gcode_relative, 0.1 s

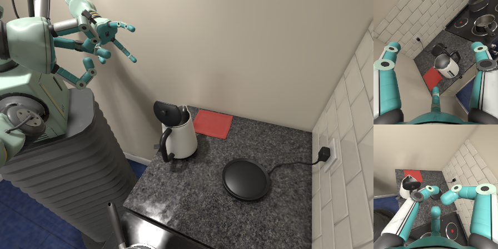R 325 -280 556, 87 19 -45, 20 -98 -2, 9, tips 0 0 146, 16 9 109, -17 9 108. L 370 1 443, 38 -82 -42, -91 -40 -4, 142, tips 0 82 147, 71 -41 147, -71 -41 147. Camera 359 -715 727, 20 68 -71, 93 -36 -8

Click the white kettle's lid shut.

T1 G91 G1 X0.8 Y-9.8 Z-4.8 A1.1 B0.4 C-0.4 S9.7
